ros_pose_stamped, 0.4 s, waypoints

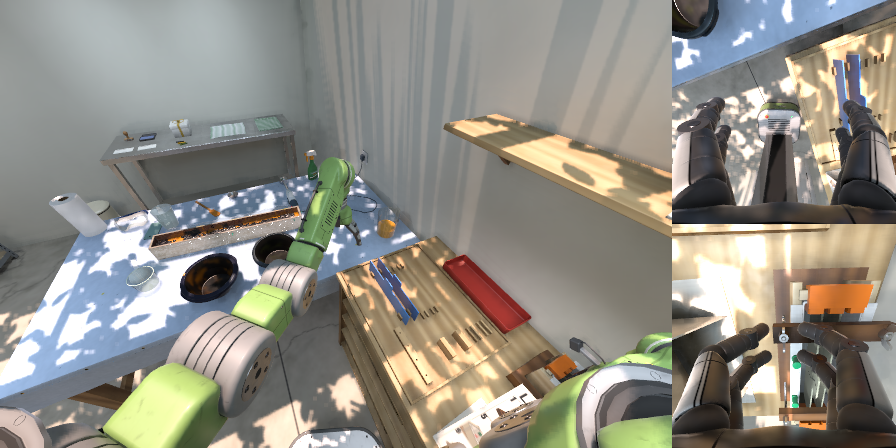R 199 -599 159, 1 0 -100, 35 -94 0, 31, tips 18 -24 147, 18 24 146, -18 24 146, -18 -24 146. L 635 -38 282, 0 0 -100, 0 -100 0, 126, tips 18 74 147, 18 -74 147, -18 -74 147, -18 74 147. Base. Camera 117 -8 842, 73 -4 -68, -6 -100 0
right_pose: {position: {x: 0.1991, y: -0.5985, z: 0.1592}, orientation: {x: 0.984, y: 0.177, z: 0.003, w: 0.001}}
right_gripper: {position: 0.0313}
right_thumb: {thumb_x: 0.0184, thumb_y: -0.0237, thumb_z: 0.1467}
right_index: {index_x: 0.0184, index_y: 0.0236, index_z: 0.1465}
right_middle: {middle_x: -0.0184, middle_y: 0.0235, middle_z: 0.1465}
right_ring: {ring_x: -0.0184, ring_y: -0.0235, ring_z: 0.1465}
left_pose: {position: {x: 0.6351, y: -0.0380, z: 0.2820}, orientation: {x: -1.000, y: 0.000, z: 0.001, w: 0.001}}
left_gripper: {position: 0.1261}
left_thumb: {thumb_x: 0.0184, thumb_y: 0.0740, thumb_z: 0.1466}
left_index: {index_x: 0.0184, index_y: -0.0741, index_z: 0.1465}
left_middle: {middle_x: -0.0184, middle_y: -0.0741, middle_z: 0.1465}
left_ring: {ring_x: -0.0184, ring_y: 0.0741, ring_z: 0.1465}
base: {forward: 0.0000, left: 0.0000, turn_left: 0.000}

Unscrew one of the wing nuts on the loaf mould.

right_pose: {position: {x: 0.1998, y: -0.5967, z: 0.1486}, orientation: {x: 0.984, y: 0.177, z: 0.003, w: 0.001}}
right_gripper: {position: 0.0318}
right_index: {index_x: 0.0184, index_y: 0.0241, index_z: 0.1468}
right_middle: {middle_x: -0.0184, middle_y: 0.0240, middle_z: 0.1468}
right_ring: {ring_x: -0.0184, ring_y: -0.0240, ring_z: 0.1468}
left_pose: {position: {x: 0.6348, y: -0.0377, z: 0.2819}, orientation: {x: -1.000, y: 0.000, z: 0.000, w: 0.000}}
